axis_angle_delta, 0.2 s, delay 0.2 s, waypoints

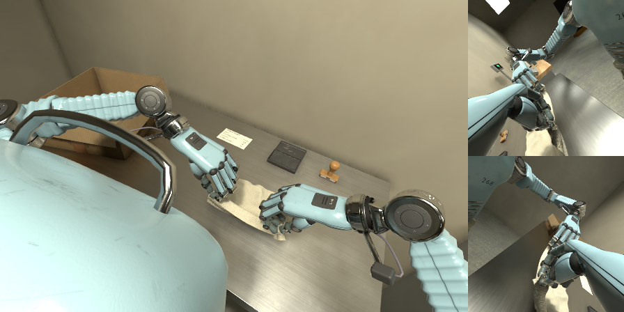R 424 -81 1019, -1 3 -100, 0 100 3, 0, tips 16 83 125, 25 97 127, 7 98 127, -11 93 122, -28 95 107. L 423 101 1020, 3 -4 -100, 0 100 -4, 0, tips 17 -83 124, 24 -98 126, 6 -99 126, -11 -96 122, -27 -100 106. Camera 134 -91 1462, 66 33 -68, 51 -85 9

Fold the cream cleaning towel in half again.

right position: -1.6 1.1 -3.2; rotation: -0.25 -0.42 -0.87 0.4; thumb: 0.0 0.4 -0.2; index: -0.1 -0.5 -0.1; middle: 0.0 -0.1 0.0; ring: 0.0 0.0 0.0; little: 0.0 0.1 0.0
left position: -1.6 1.1 -3.2; rotation: 0.28 -0.46 -0.84 0.7; thumb: 0.0 -0.1 -0.1; index: 0.0 0.2 0.0; middle: 0.0 0.1 0.0; ring: 0.0 0.0 0.0; little: 0.0 0.0 0.0
